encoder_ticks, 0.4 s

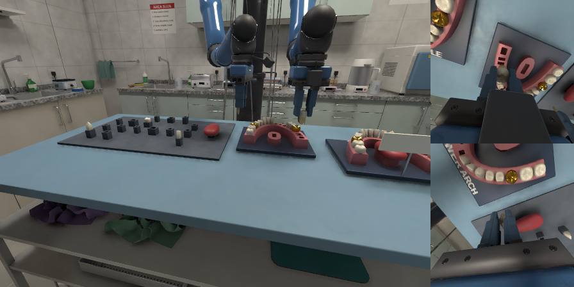R joints -27 25 84 0 -109 128, 528 7 1016, 0 0 -100, 98 -21 0, 13. L joints -2 29 78 0 -106 12, 601 195 1015, 0 0 -100, 17 -99 0, 23. Torso joints 822. Base. Camera 1211 76 1151, -90 -21 -38, -22 97 0
1746,2334,3000,2047,812,3509,13,2024,2373,2933,2051,839,2184,23,822,0,0,2048

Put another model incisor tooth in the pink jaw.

1746,2335,2999,2047,811,3508,0,2025,2365,2891,2051,888,2177,1,822,0,0,2048
